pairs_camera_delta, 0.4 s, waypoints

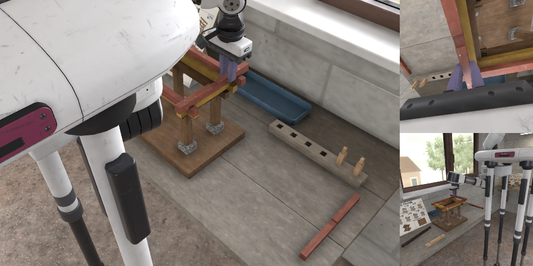R 75 -157 1056, 1 70 72, -70 -51 51, 17. Base. Camera 925, -1 -70 -72

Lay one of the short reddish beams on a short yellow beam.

position x=+0 y=+7 z=+6 grip=-17 | base forward=+0 left=+0 turn_left=+0.0
